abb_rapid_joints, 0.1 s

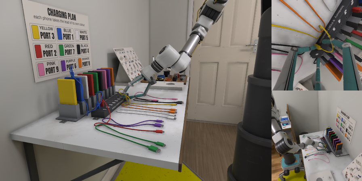R joints 30 56 -90 99 -22 -44 106, 527 -268 30, 70 1 -71, 71 1 70, 54, tips 0 -9 200, 37 7 197, -43 32 204. Torso joints 519. Base. Camera 214 562 286, 30 -92 -25, -95 -30 -2
MoveAbsJ [29.6,56.4,-90.3,98.6,-22.2,-44.0,105.7], vmax, fine, tool0;
g_MoveTo 53.9;
Set_thumb [0.0,-8.9,199.7];
Set_index [36.6,7.3,197.3];
Set_middle [-43.1,32.3,204.5];
Set_torso [519.3];
Set_base [0.0,0.0,0.0];

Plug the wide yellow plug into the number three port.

MoveAbsJ [29.7,55.5,-89.7,97.1,-22.1,-43.9,106.2], vmax, fine, tool0;
g_MoveTo 70.2;
Set_thumb [0.0,-9.0,199.7];
Set_index [51.8,33.7,199.6];
Set_middle [-43.1,32.4,204.4];
Set_base [-0.1,0.0,0.0];
